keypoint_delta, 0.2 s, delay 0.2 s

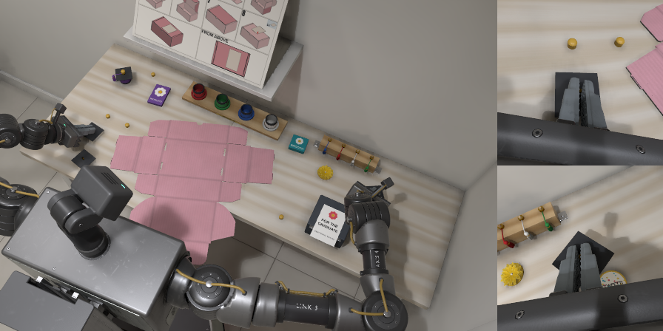R 410 1236 605, 46 67 58, 78 0 -63, 5. L -508 1331 879, 55 64 53, 69 0 -72, 5. Camera 2138, 2 87 49, 100 -3 0

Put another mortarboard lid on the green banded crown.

R448501547468500515466500528 L500500500497500503503500496
